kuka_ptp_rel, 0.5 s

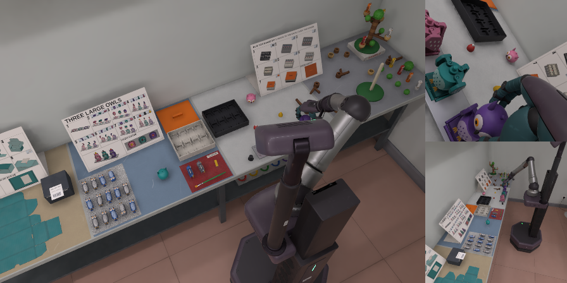R joints 73 51 27 90 29 38 -109, 456 -348 119, 6 -7 -100, 87 49 2, 46, tips 16 12 124, 24 73 125, 6 73 125, -10 42 56, -22 41 51. Torso joints 680. Base. Camera -401 495 1526, 54 -21 -81, -43 -90 -5

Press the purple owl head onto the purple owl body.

PTP_REL {A1 -0.01, A2 1.69, A3 0.06, A4 -0.32, A5 -0.10, A6 -1.07, A7 -0.83}
GRIP(31.1)
